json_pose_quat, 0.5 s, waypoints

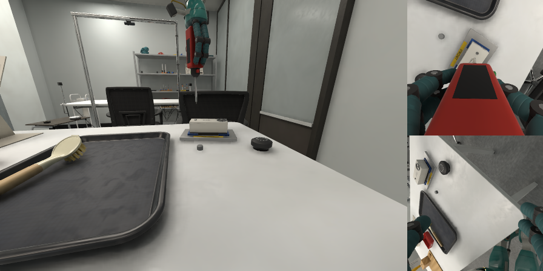R 436 -257 960, 23 60 -77, -27 -72 -64, 109, tips 0 -64 145, 12 63 146, -12 62 147. L 643 254 1002, 1 1 -100, 66 75 1, 36, tips 0 26 145, 12 -27 146, -12 -27 146. Base. Head 22 17. Camera 177 36 915, 88 36 -30, 38 -93 0
{"right": {"position": [0.436, -0.257, 0.960], "rotation": [0.336, -0.924, 0.169, -0.061], "gripper": 0.109, "thumb": [0.000, -0.064, 0.145], "index": [0.012, 0.063, 0.146], "middle": [-0.012, 0.062, 0.147]}, "left": {"position": [0.643, 0.254, 1.002], "rotation": [0.002, 0.352, 0.936, 0.004], "gripper": 0.036, "thumb": [0.000, 0.026, 0.145], "index": [0.012, -0.027, 0.146], "middle": [-0.012, -0.027, 0.146]}, "base": [0.000, 0.000, 0.000], "head": [0.390, 0.300]}

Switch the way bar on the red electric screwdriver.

{"right": {"position": [0.437, -0.258, 0.960], "gripper": 0.110, "index": [0.012, 0.063, 0.147]}, "left": {"position": [0.646, 0.257, 0.990], "rotation": [0.002, 0.457, 0.890, 0.003], "gripper": 0.020, "thumb": [0.000, -0.005, 0.132], "index": [0.012, -0.002, 0.138], "middle": [-0.012, -0.003, 0.138]}, "head": [0.392, 0.299]}
